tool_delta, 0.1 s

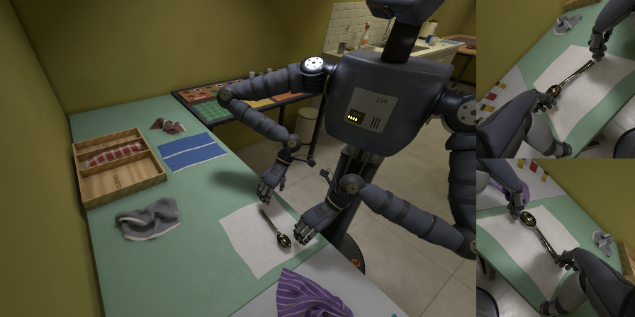R 157 688 652, 4 100 3, -71 5 -70, 80, tips 15 -1 124, 21 94 125, 4 94 125, -13 95 122, -28 96 107. L 258 689 487, 5 100 3, 94 -5 35, 80, tips 15 1 125, 21 -94 126, 4 -94 125, -12 -95 121, -28 -95 107. Base. Camera 732, 1 61 79, 100 -2 0

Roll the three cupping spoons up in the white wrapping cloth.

R500500500500500500501t500500500i500500501m500500500r500500500l500501500 L500500500500500500496t500502500i500508501m500508500r499508500l497504502 B500500500
